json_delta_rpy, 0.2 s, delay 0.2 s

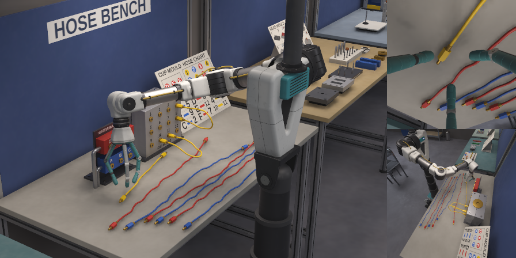R 559 97 66, -21 18 -96, -92 -38 13, 60, tips 0 -36 199, 32 18 199, -32 18 199. Base. Camera -831 1565 1159, 54 -74 -40, -80 -60 0

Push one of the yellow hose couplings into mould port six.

{"arm": {"position": {"x": 0.9, "y": -1.1, "z": -16.4}, "rotation": {"roll": 0.1, "pitch": 0.1, "yaw": 0.6}, "grip": 0.27, "thumb": {"thumb_x": 0.0, "thumb_y": 8.7, "thumb_z": -0.6}, "index": {"index_x": -6.8, "index_y": -4.8, "index_z": -0.1}, "middle": {"middle_x": 7.5, "middle_y": -3.4, "middle_z": -0.1}}}
